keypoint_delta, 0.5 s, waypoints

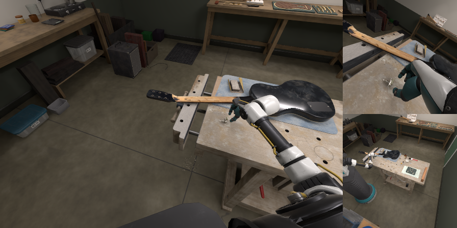R 305 610 531, -24 97 2, 10 0 99, 18, tips 15 24 124, 15 70 125, 7 44 74, -10 40 66, -21 38 59. Base. Head -18 48. Camera 662, 0 74 67, 100 0 0

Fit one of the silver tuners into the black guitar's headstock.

R574555492376423520376423511t500501500i500499500m500500500l500500499 B500500500
